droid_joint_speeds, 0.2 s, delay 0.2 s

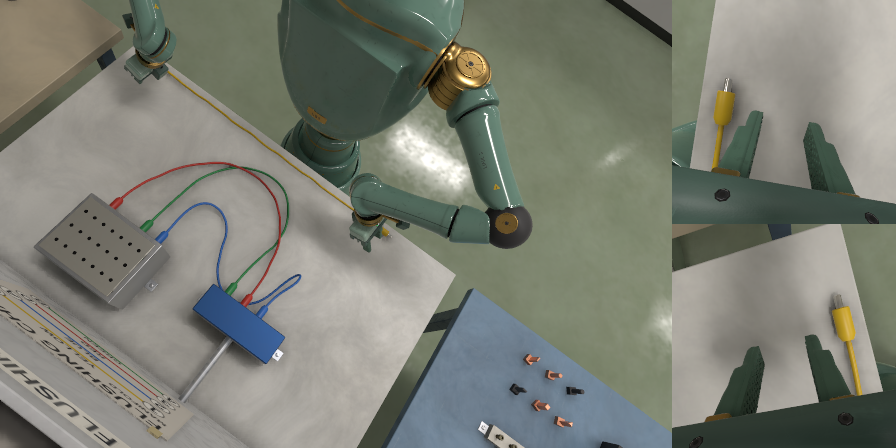R joints 92 78 -121 126 -156 101 -61, 318 -434 915, -1 -39 -92, -100 4 0, 38. L joints 92 55 -122 132 -155 108 -43, 316 312 914, 1 40 -92, 100 -5 0, 38. Torso joints 382. Base. Camera 736 237 1921, -37 -3 -93, -56 80 20

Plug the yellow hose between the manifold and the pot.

[0.00, -0.02, 0.00, -0.02, 0.02, -0.01, 0.00, 0.65, 0.00, -0.01, 0.01, -0.02, 0.02, -0.01, -0.01, 0.65, 0.000, -0.114, 0.000, 0.00]
